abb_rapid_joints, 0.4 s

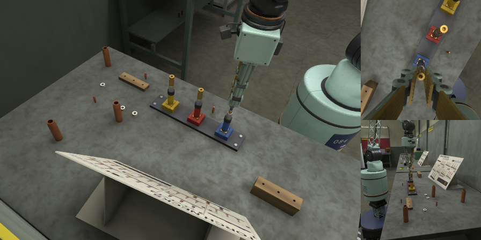R joints 84 13 130 -2 37 34, 80 -507 193, -2 -1 -100, -89 45 1, 16. Torso joints 50. Base. Camera 545 -819 699, -62 20 -76, 23 97 6
MoveAbsJ [83.8,13.1,130.1,-1.6,36.5,34.0], vmax, fine, tool0;
g_MoveTo 16.0;
Set_torso [50.0];
Set_base [0.0,0.0,0.0];

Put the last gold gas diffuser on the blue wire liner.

MoveAbsJ [84.3,13.4,130.0,-0.3,36.6,32.7], vmax, fine, tool0;
g_MoveTo 0.0;
Set_base [0.1,0.1,0.0];
